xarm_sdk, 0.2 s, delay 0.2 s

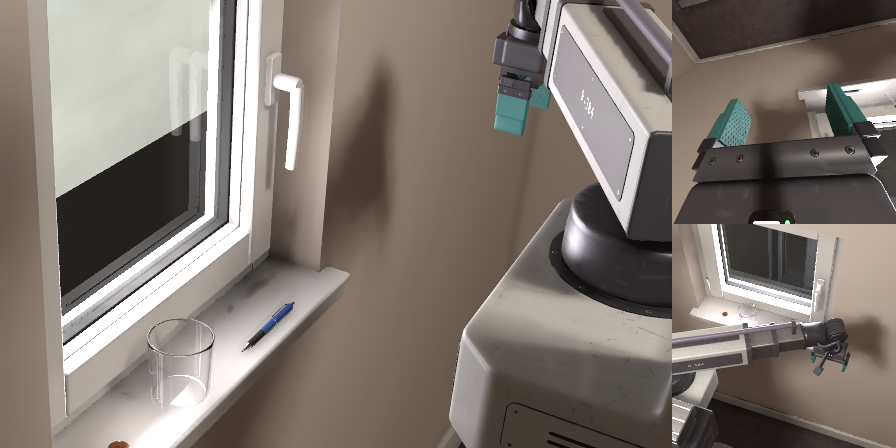R 298 -456 311, 0 0 -100, 0 100 0, 94. Camera -55 885 863, 36 -80 -48, -89 -45 8
arm.set_servo_cartesian([298.3, -456.1, 311.3, -180.0, 0.0, 180.0])
arm.set_gripper_position(850)

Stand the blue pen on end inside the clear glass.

arm.set_servo_cartesian([302.2, -450.1, 311.3, -179.8, -0.5, 182.0])
arm.set_gripper_position(488)
